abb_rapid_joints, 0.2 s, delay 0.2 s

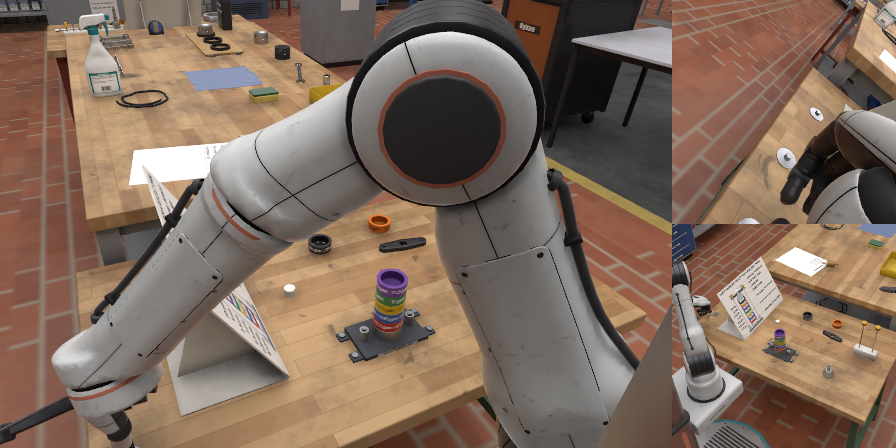R joints -59 20 122 -75 34 97, 416 423 74, -1 -1 -100, 98 17 -1, 5, tips 24 47 155, 25 86 157, 9 61 106, -14 57 94, -30 55 85. Torso joints 505. Base. Camera -100 295 725, 78 -30 -55, -34 -94 3
MoveAbsJ [-58.9,20.0,121.6,-75.4,34.1,97.5], vmax, fine, tool0;
g_MoveTo 5.2;
Set_thumb [24.4,47.4,154.6];
Set_index [25.4,86.5,156.9];
Set_middle [8.8,61.4,105.5];
Set_ring [-14.2,57.1,93.7];
Set_little [-30.3,55.2,84.8];
Set_torso [505.0];
Set_base [0.0,0.0,0.0];

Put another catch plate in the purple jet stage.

MoveAbsJ [-58.9,26.0,122.0,-86.8,31.9,111.7], vmax, fine, tool0;
g_MoveTo 5.5;
Set_thumb [24.3,47.4,154.7];
Set_index [25.3,85.6,156.5];
Set_middle [8.8,61.5,105.7];
Set_ring [-14.3,56.7,93.7];
Set_little [-30.1,55.0,84.6];
